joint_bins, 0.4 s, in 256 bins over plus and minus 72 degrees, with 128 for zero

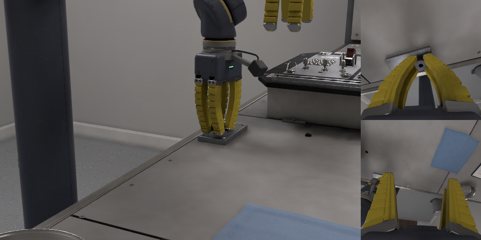R joints 80 64 -76 86 124 -117 72, 591 -529 1030, 0 0 -100, -20 -98 0, 110. L joints 73 -21 -108 61 -123 84 32, 479 -279 800, 1 -3 -100, -50 -87 2, 11. Camera 540 -1278 1103, -13 95 -27, 99 13 0

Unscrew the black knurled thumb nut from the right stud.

128 128 128 128 128 128 128 255 123 129 136 128 117 136 200 5
